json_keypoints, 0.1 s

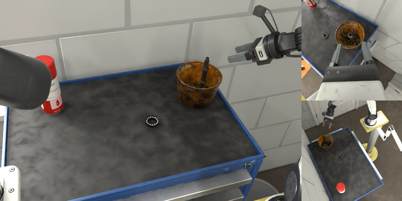R 543 -75 196, 63 55 -56, 66 -75 0, 48. Camera -85 383 679, 70 -24 -67, -29 -96 3
{"arm": {"points": [467.5, -140.1, 262.8, 520.1, -48.8, 195.9, 565.0, -100.4, 195.8]}}

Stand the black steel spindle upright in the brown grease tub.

{"arm": {"points": [464.0, -144.4, 272.7, 516.5, -52.9, 205.9, 561.6, -104.5, 205.8]}}
